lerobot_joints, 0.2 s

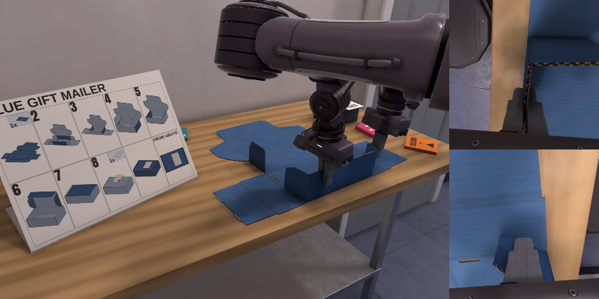R joints 94 40 -113 98 -63 5 56, 481 -158 47, 0 14 -99, -100 -2 0, 0. L joints 90 31 -107 103 -66 -2 74, 441 65 50, 1 -14 -99, 100 4 1, 2. Torso joints 779. Base. Camera -60 627 498, 77 -43 -46, -49 -87 1
{"right_j1.pos": 94.3, "right_j2.pos": 40.4, "right_j3.pos": -113.2, "right_j4.pos": 98.1, "right_j5.pos": -62.7, "right_j6.pos": 4.6, "right_j7.pos": 56.4, "right_grip.pos": 0, "left_j1.pos": 90.0, "left_j2.pos": 30.6, "left_j3.pos": -106.9, "left_j4.pos": 103.1, "left_j5.pos": -65.6, "left_j6.pos": -2.1, "left_j7.pos": 73.5, "left_grip.pos": 2, "t1.pos": 778.9, "forward.pos": 0.0, "left.pos": 0.0, "turn_left.pos": 0.0}

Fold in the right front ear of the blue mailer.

{"right_j1.pos": 93.3, "right_j2.pos": 34.4, "right_j3.pos": -111.6, "right_j4.pos": 93.6, "right_j5.pos": -63.3, "right_j6.pos": 5.3, "right_j7.pos": 58.3, "right_grip.pos": 0, "left_j1.pos": 89.6, "left_j2.pos": 30.6, "left_j3.pos": -107.3, "left_j4.pos": 102.8, "left_j5.pos": -65.0, "left_j6.pos": -2.2, "left_j7.pos": 72.6, "left_grip.pos": 0, "t1.pos": 778.4, "forward.pos": 0.0, "left.pos": 0.1, "turn_left.pos": 0.0}
